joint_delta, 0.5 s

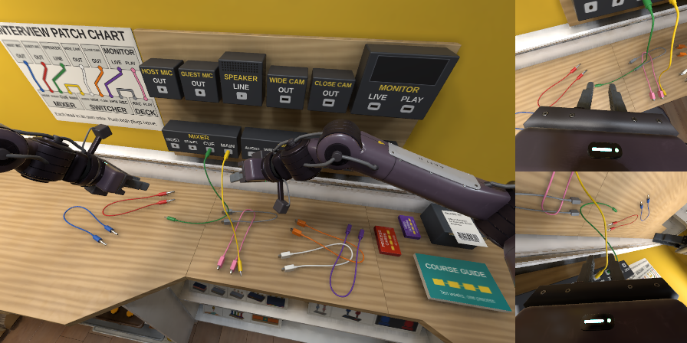R joints 74 41 -74 108 -49 -15 126, 548 28 237, 42 62 -66, -44 78 46, 26. L joints 80 77 -75 108 -61 1 87, 550 294 227, 47 -33 -82, -57 -82 0, 28. Torso joints 744. Base. Head -2 44. Camera 138 -2 658, 72 -3 -70, -4 -100 0

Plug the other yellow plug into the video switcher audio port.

R537513458497472587339500 L501500501500498501501500 T499
